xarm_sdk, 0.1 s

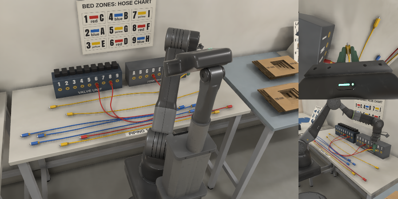R 556 -363 99, 0 0 -100, -90 -44 0, 15. Base. Camera -611 331 1006, 71 -28 -65, -33 -94 6
arm.set_servo_cartesian([556.1, -363.2, 99.0, 179.9, 0.0, -63.9])
arm.set_gripper_position(114)
base.move(0.0, 0.0, 0.0)

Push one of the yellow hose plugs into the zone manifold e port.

arm.set_servo_cartesian([555.0, -330.7, 101.7, 179.9, 0.0, -50.5])
arm.set_gripper_position(0)
base.move(0.2, 0.0, 0.0)
